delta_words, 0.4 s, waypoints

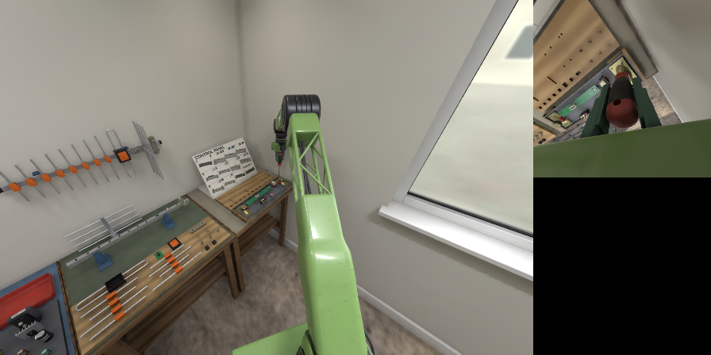R 89 592 1076, 0 100 1, 89 0 45, 32. Base. Camera 760, 0 56 83, 100 0 0

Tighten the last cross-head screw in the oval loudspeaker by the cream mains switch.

R left 1 away 1 ccw 37 close 31 B500500500
